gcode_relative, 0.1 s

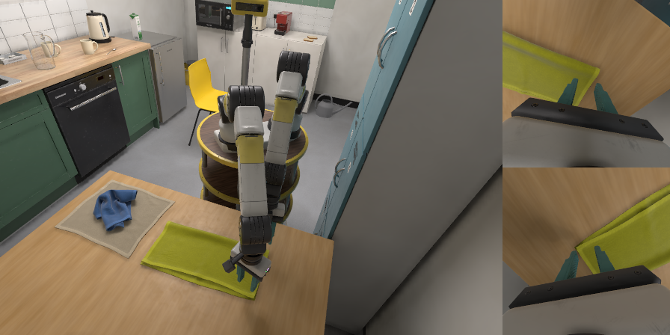R 688 -354 83, 0 0 -100, -88 -47 0, 39. L 567 -233 85, 23 -15 -96, 53 85 0, 39. Camera 1045 -583 873, -68 39 -62, 44 90 8

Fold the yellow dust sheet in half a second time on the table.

T1 G91 G1 X0.8 Y1.4 Z0.0 A-0.1 B0.2 C0.3 S39.0
T2 G91 G1 X0.0 Y0.1 Z0.0
